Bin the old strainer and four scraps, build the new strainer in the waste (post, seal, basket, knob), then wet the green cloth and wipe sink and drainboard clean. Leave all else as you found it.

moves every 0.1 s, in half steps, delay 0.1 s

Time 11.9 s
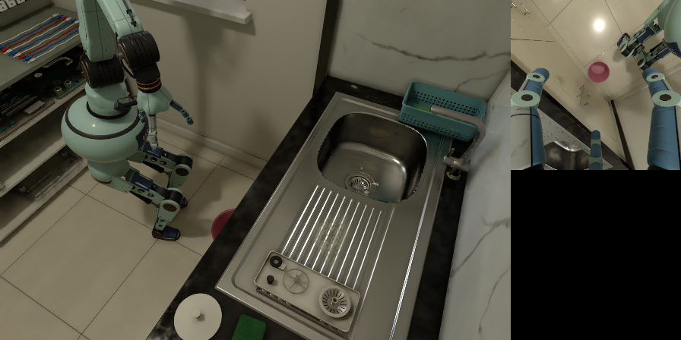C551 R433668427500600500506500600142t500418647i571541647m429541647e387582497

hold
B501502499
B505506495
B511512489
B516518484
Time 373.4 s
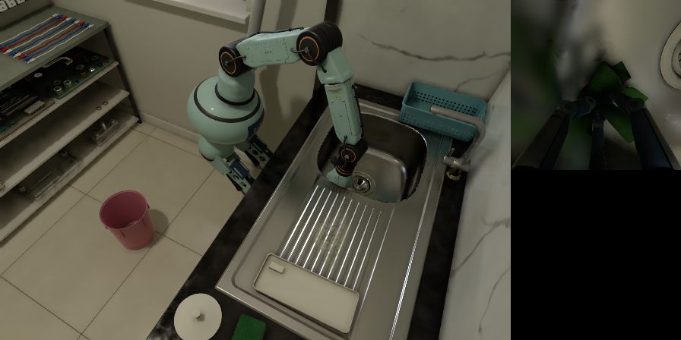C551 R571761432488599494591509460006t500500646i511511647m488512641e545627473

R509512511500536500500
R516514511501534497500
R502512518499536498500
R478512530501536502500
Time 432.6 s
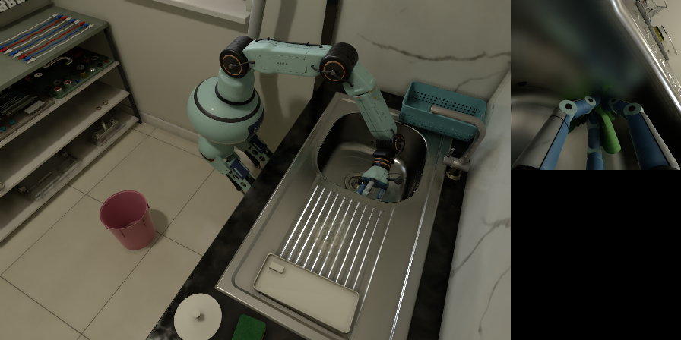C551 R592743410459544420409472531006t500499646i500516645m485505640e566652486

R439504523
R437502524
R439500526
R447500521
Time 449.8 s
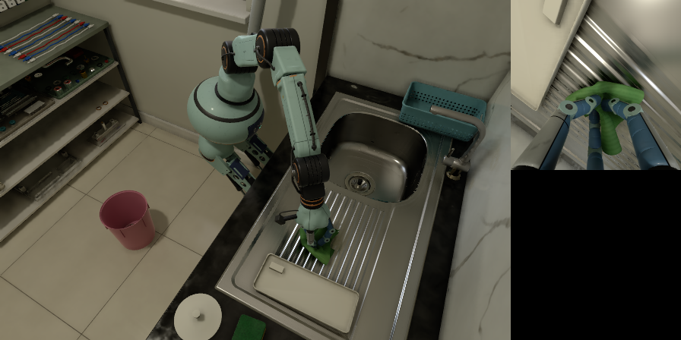C551 R542716361512595471532524592007t500500646i499516644m484507642e515621456

R537508557
R536506562
R535506561
R533506562
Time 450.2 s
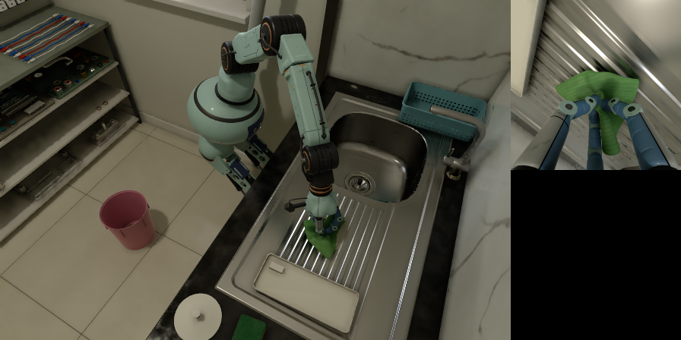C551 R549716372512595470532524591006t500500646i499516644m484506642e518615462

R533506565
R535504565
R541504552
R541504533
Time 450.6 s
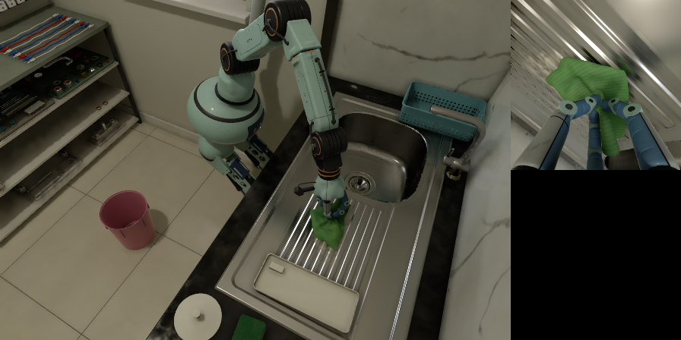C551 R556716385512595470532525591006t500500646i499516644m484506642e521609470

R520504495
R491504459
R472504440
R469504437
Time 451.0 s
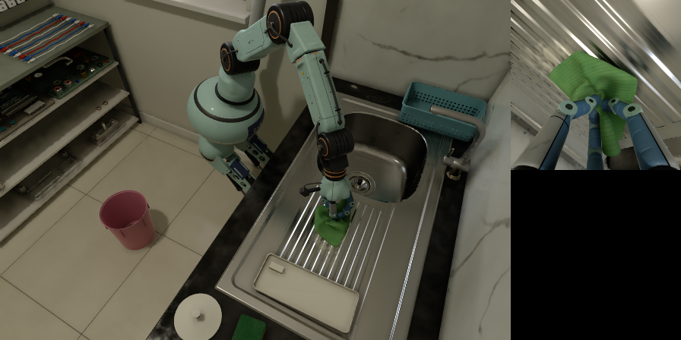C551 R558716382512595471532524592006t500500646i499516644m484506642e523610469

R469504437
R467502435
R466502434
R467502435
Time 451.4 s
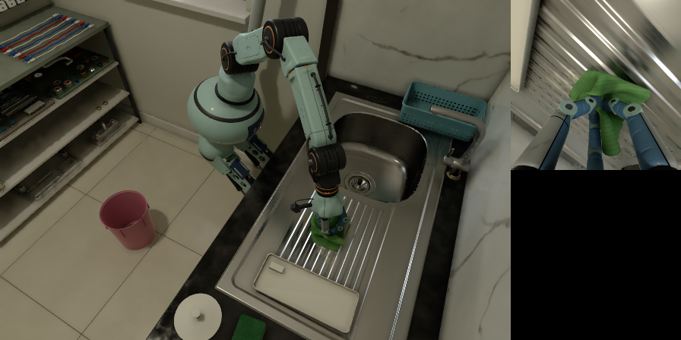C551 R551716369512595471532524592006t500500646i499516644m484506642e520617461

R469502437
R471502441
R495502458
R521504480
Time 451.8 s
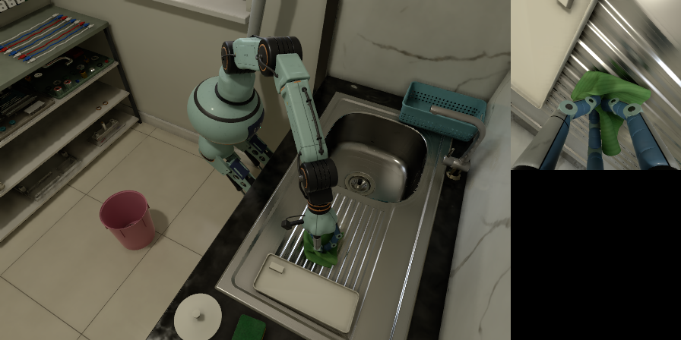C551 R545716356512595472532523592006t500500646i499516644m484506642e516626453

R535504516
R535504546
R534504559
R530502561
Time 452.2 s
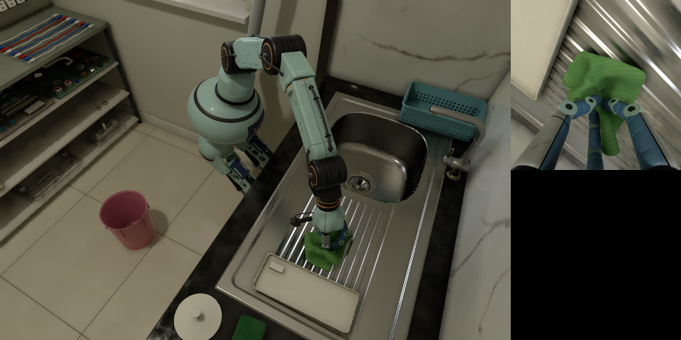C551 R552716361512595471532524592006t500500646i499516644m484506642e519625455

R532502560
R529502555
R516502534
hold
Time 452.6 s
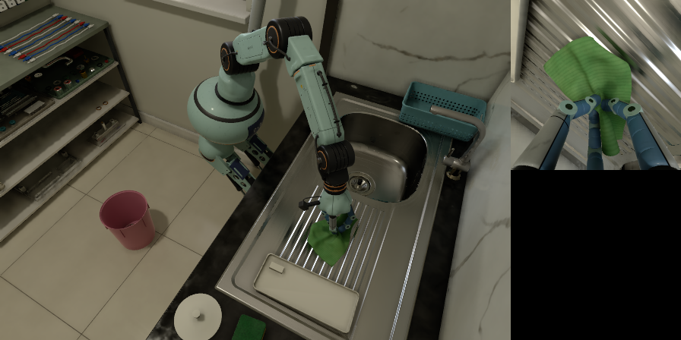C551 R558716373512595471532524591006t500500646i499516644m484506642e522617462

R501502502
hold
R503502505
R516502526
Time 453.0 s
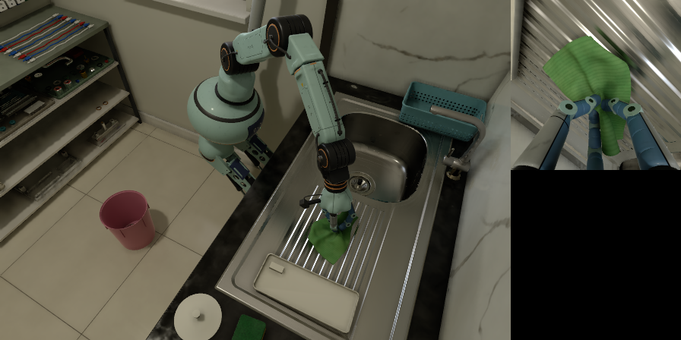C551 R558716374512595471532524592006t500500646i499516645m484506642e522616463

R529502548
R534502559
R532502556i481473479
R527502521
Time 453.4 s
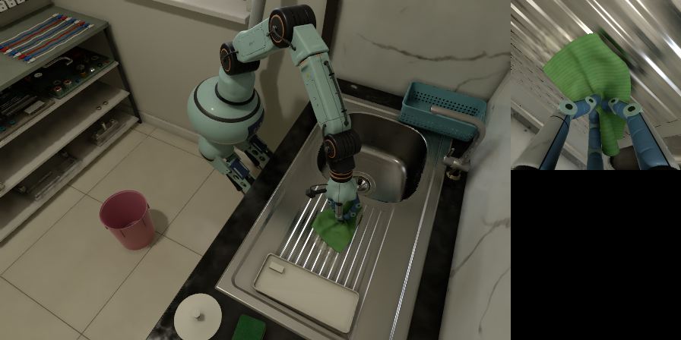C551 R564716384512595471532524592006t500500646i499516645m484506642e524612468

R520502483
R500502458
R482504443
R470502439
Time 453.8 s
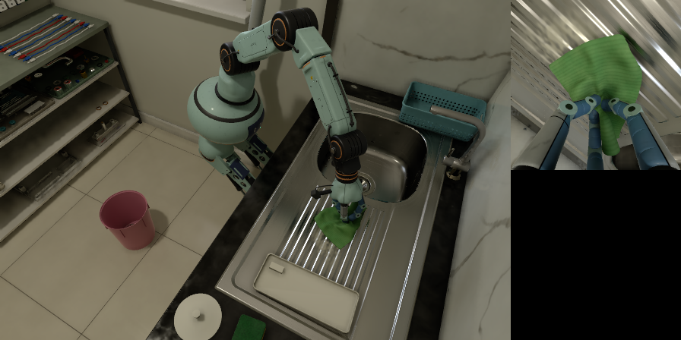C551 R566716380512595471532524592007t500500646i499516645m484506642e526614467

R466504437
R465504435
R466504437
R465504435
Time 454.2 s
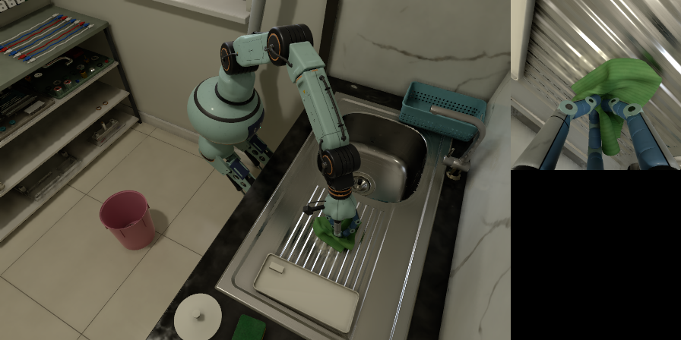C551 R559716367512595471532524592007t500500646i499516645m484507642e523621460

R467504435
R470504436
R474504443
R501504471
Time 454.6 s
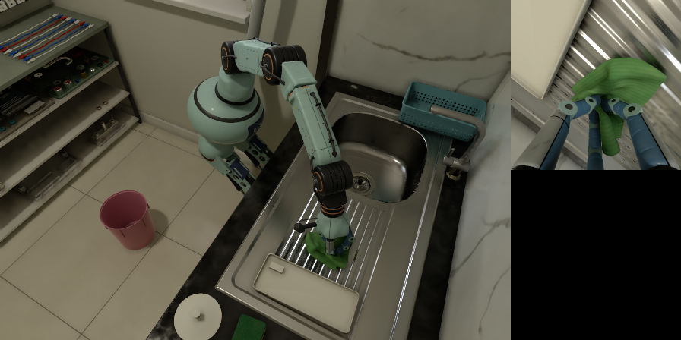C551 R553716353512595472532523592007t500500646i499516645m484507642e519631451

R529504501
R540504532
R539504551
R537504560
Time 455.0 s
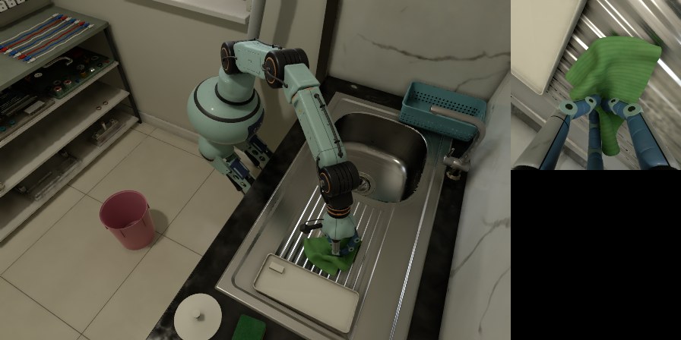C551 R558716356512595471532524592006t500500646i500516645m484506642e521633451

R537504560
R536504558
R537504560
R534506559
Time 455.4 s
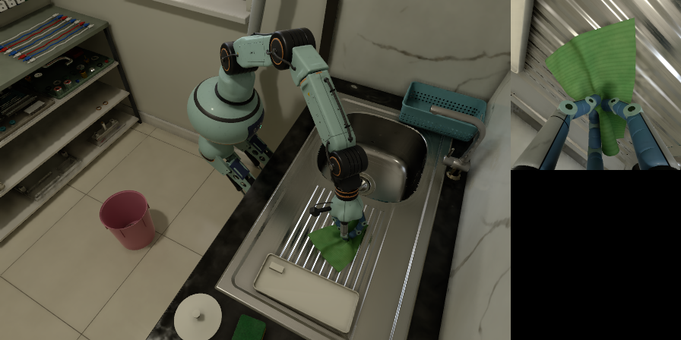C551 R566716369512595471532524591006t500500646i499516645m484506642e525623459

R533506550
R523504507
R506504461
R487506437
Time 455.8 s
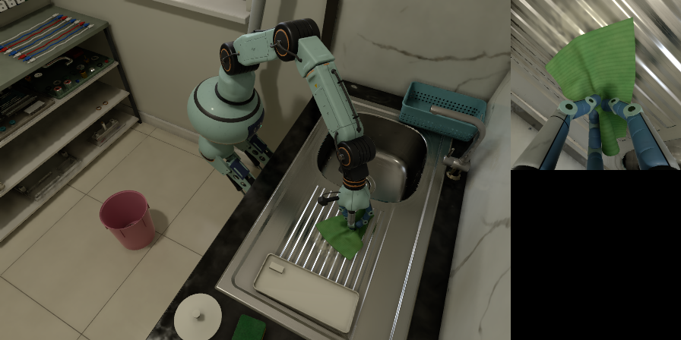C551 R571716374512595471532524592006t500500646i499516645m484506642e528620464

R474506434
R467502435
R465502435
R466502437
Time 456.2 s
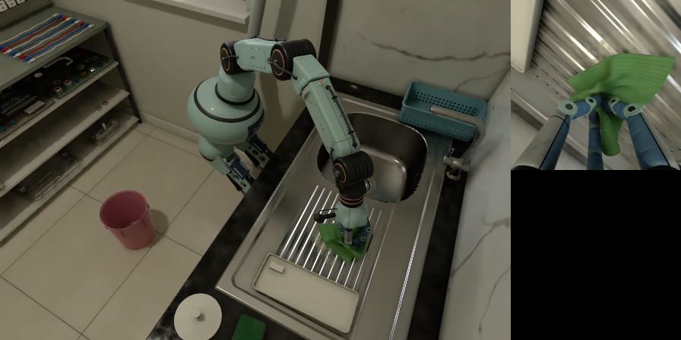C551 R566716361512595471532524592006t500500646i499516645m484506642e526630455

R467504438
R472504451
R479502466
R488504481
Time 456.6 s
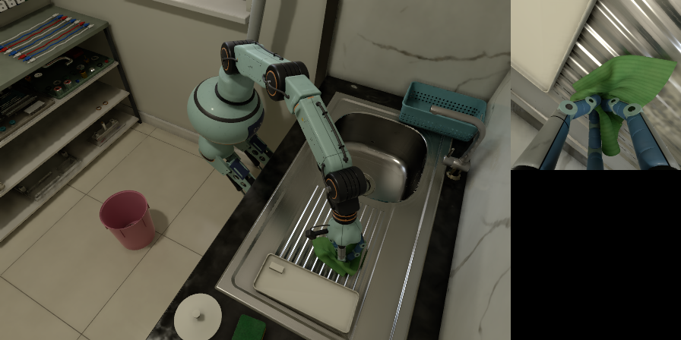C551 R560716350512595472532524592007t500500646i499516645m484506642e522641448

hold
hold
R494506506
R493510519
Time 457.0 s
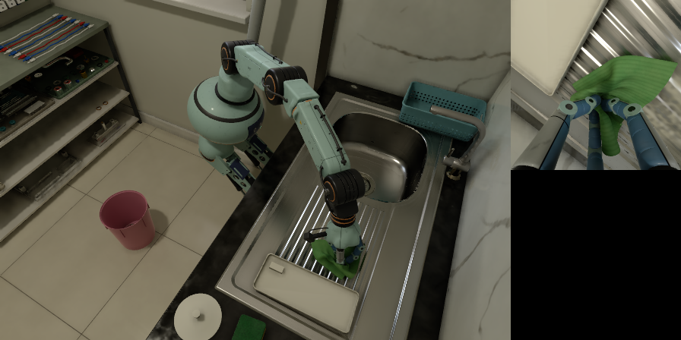C551 R559716348512595471532524592006t500500646i499516645m484506642e521644446

R504510537
R517512555
R526512561
R528512560
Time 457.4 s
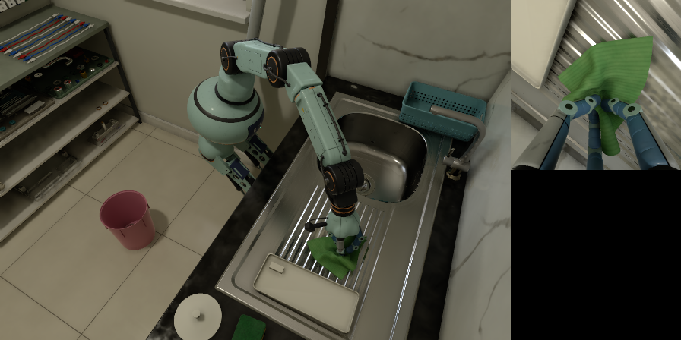C551 R561716357512595470532525591006t500500646i499516644m484506642e522633452

R531512558
R535512561
R531512563
R526512561
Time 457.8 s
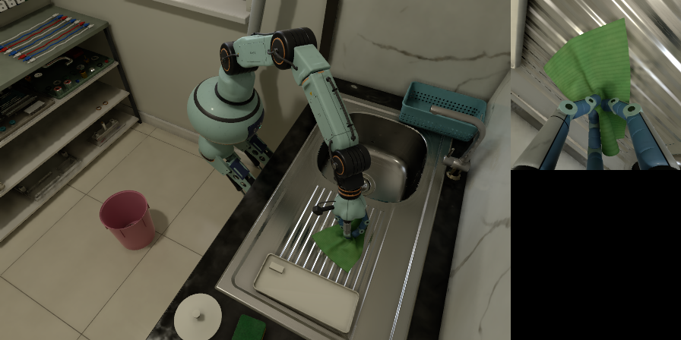C551 R568716370512595470532525591006t500500646i499516644m484506642e526623460

R507512545
R485512521
R470512486
R466512455
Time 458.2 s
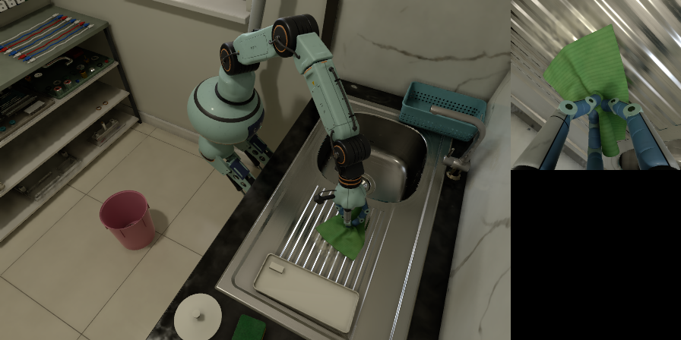C551 R568716377512595471532524592006t500500646i499516644m484506642e527617465

R464510442
R462508439
R465508439
R465508439
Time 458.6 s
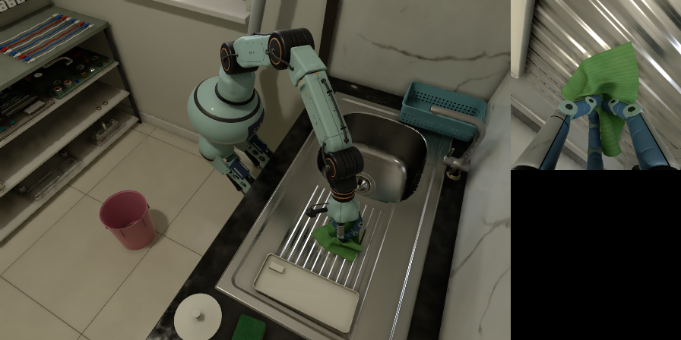C551 R561717365512595471532524592007t500501646i498516644m484506642e524623459

R464508438
R463508440
R468508452
R476508465
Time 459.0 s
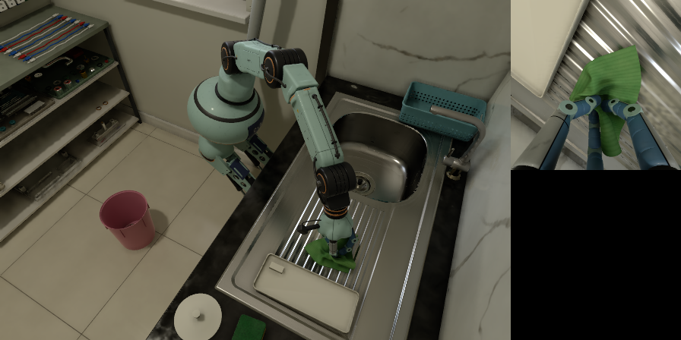C551 R555717353512595471532524592007t500501646i498516644m484506642e520633451

R486508481
R493508493
hold
hold
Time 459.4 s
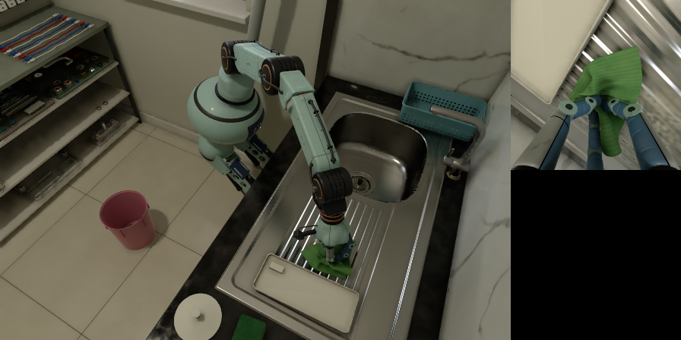C551 R553716350512595471532524592007t500501646i498516644m484506642e519637448

R484508505
R479510515
R493510535
R515510552
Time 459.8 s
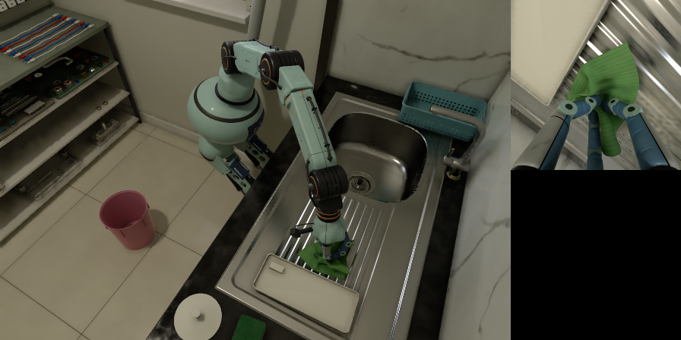C551 R551716352512595471532524591006t500500646i498516644m484506641e518634449

R529510559
R532510560
R530510561
R529510562
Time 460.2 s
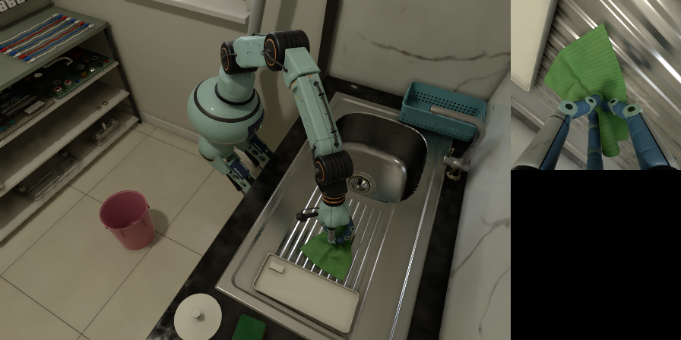C551 R556716365512595470532525591006t500500646i498516644m484506641e521623457

R533510565
R534508563
R535510561
R530510557
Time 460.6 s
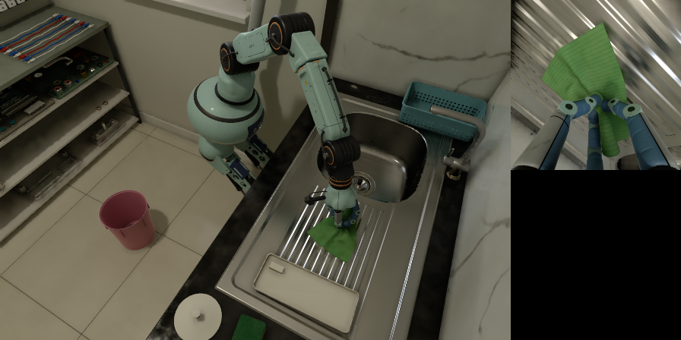C551 R563716378512595470532525591006t500500646i498516644m484506641e524616465

R509510541
R487510517
R472510484
R463510455i483473480
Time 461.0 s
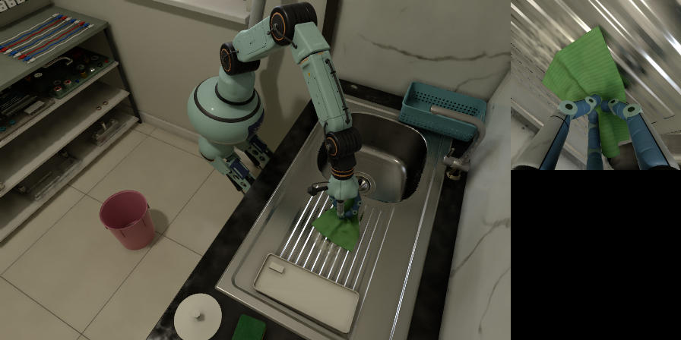C551 R565717384512595470532524591007t500500646i498516644m484506641e525611470

R461512440
R463512436
R464512438
R464514438
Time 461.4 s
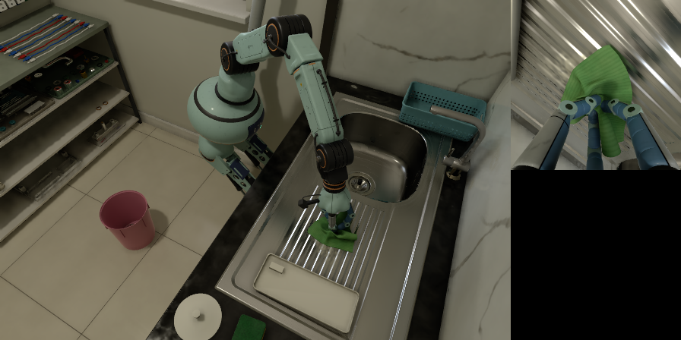C551 R557717372512595471532524592007t500501646i498516644m484506641e522616463

R463512436
R466512437
R466512437
R468512447
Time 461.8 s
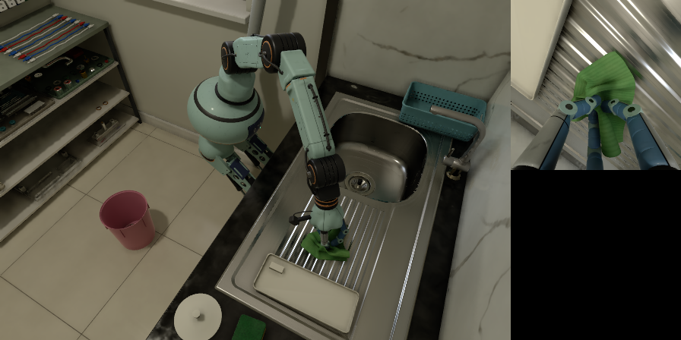C551 R550717359512595471532523592007t500501646i498516644m484506641e519624455

R476512484
R488514526
R503512550m518494491
R520512560
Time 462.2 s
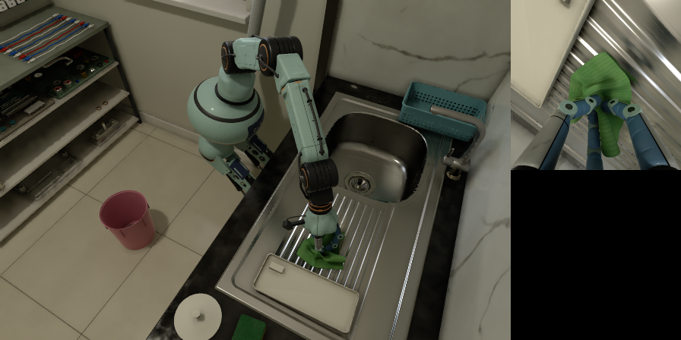C551 R546717359512595471532524591007t500500646i497516643m483505641e516625453

R530510561
R535508561
R534506559
R532506560
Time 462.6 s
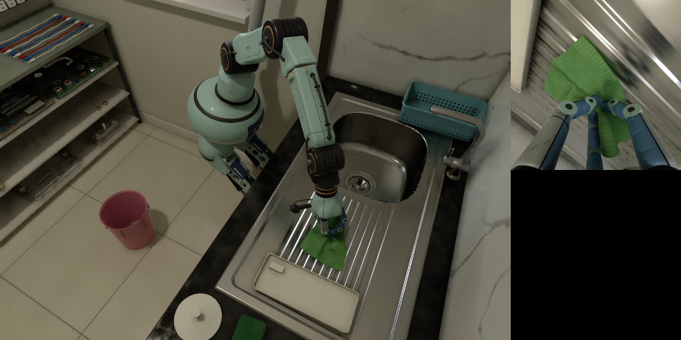C551 R553717371512595470532524591006t500500646i497516643m483505641e519617461

R532506560
R528506558
R507506542
R485506521
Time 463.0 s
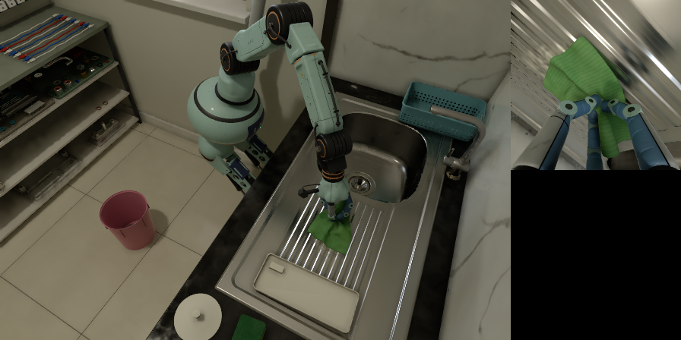C551 R559717384512595470532525591006t500500646i497516643m483505641e522610469

R470508486
R464510456
R464510442
R464512438
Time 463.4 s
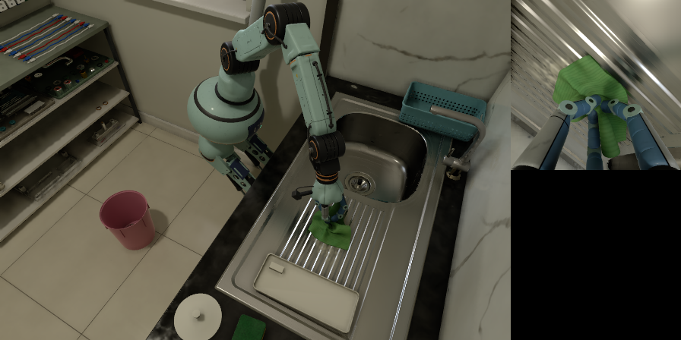C551 R553717379512595471532524592007t500501646i497516643m483505641e520610467

R466512437
R467510435
R466512437
R465512444
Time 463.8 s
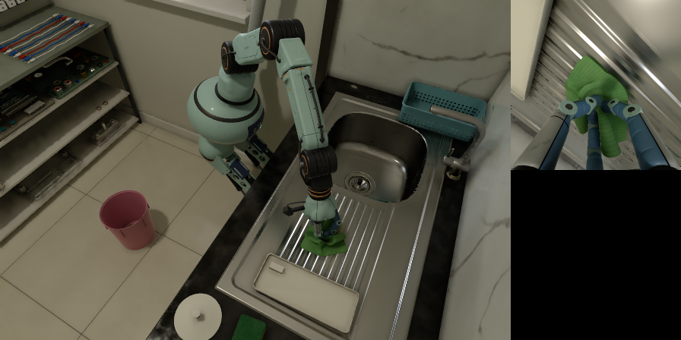C551 R546717366512595471532524592007t500501646i497516643m483505641e517617460

R472512477
R479512515
R498510543
R518508557
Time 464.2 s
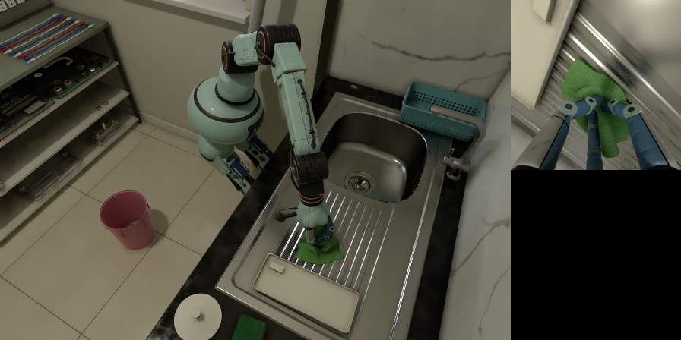C551 R542717364512595471532524592006t500500646i497516643m483505641e515619457

R528508560
R528508560
R528508560
R528508558
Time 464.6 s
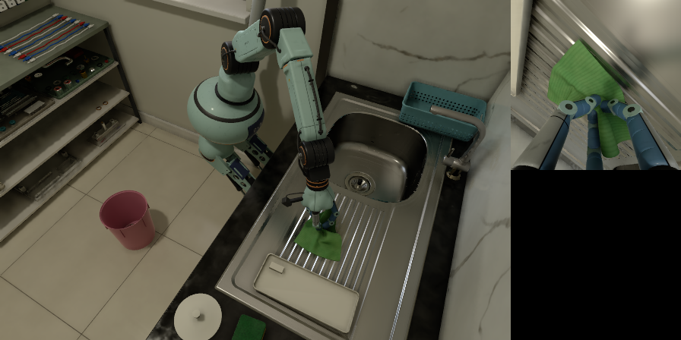C551 R547717377512595470532525591006t500500646i497516643m483505641e517612465

R524508546
R516508534
R507508519
R502508508
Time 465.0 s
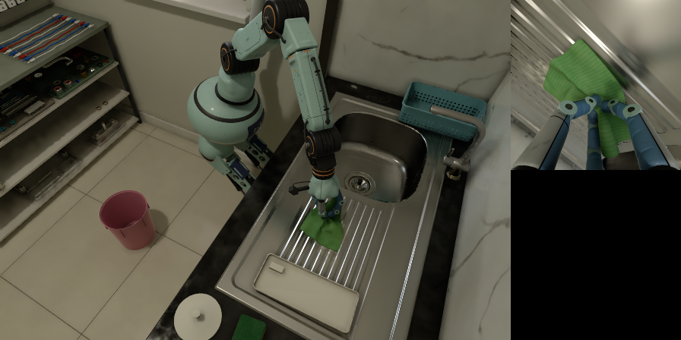C551 R552717385512595470532525591006t500500646i497516643m483505641e520607470

hold
hold
R508508516
R520508532
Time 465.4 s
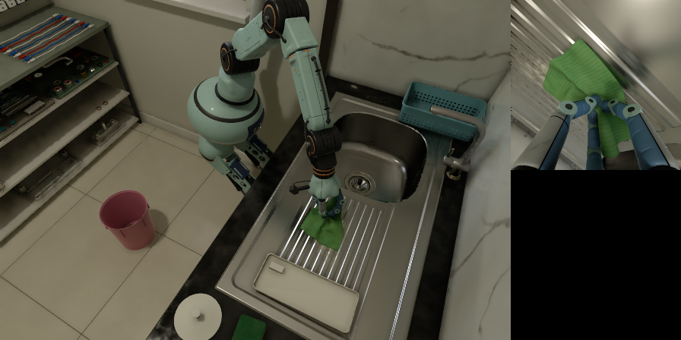C551 R552717386512595471532524591006t500500646i497516643m483505641e520607471

R531508547
R541506555
R544504557
R551504556
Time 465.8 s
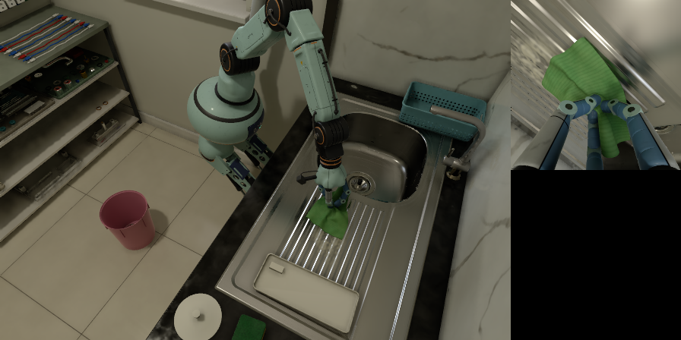C551 R559717396512595471532524592006t500500646i497516643m483505641e522604476

R552504550
R545502543
R536502532
R525500522
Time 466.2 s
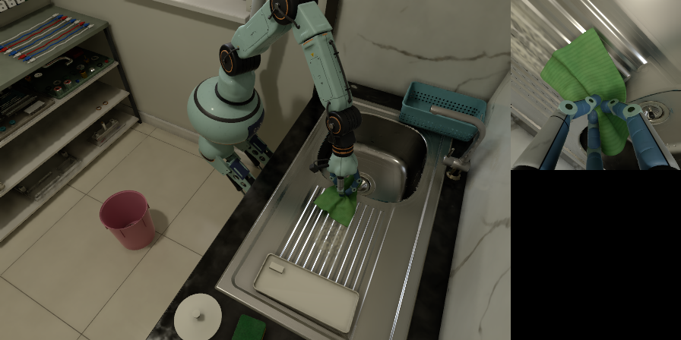C551 R569717406512595471532524592007t500500646i497516643m483505641e526602481

R512500512
hold
hold
R492502484
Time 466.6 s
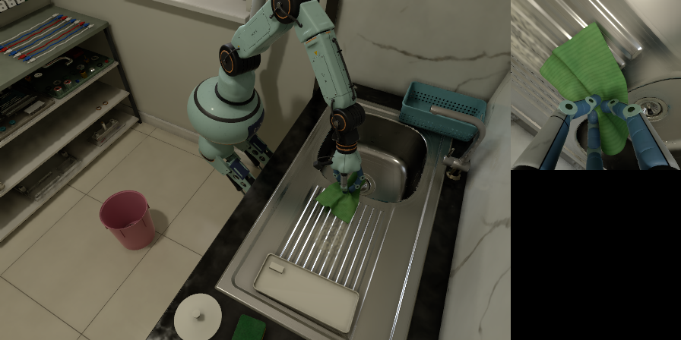C551 R571716409512595471532524592007t500500646i497516643m483505641e527602483

R484502466
R473502448
R467502438
R463502431
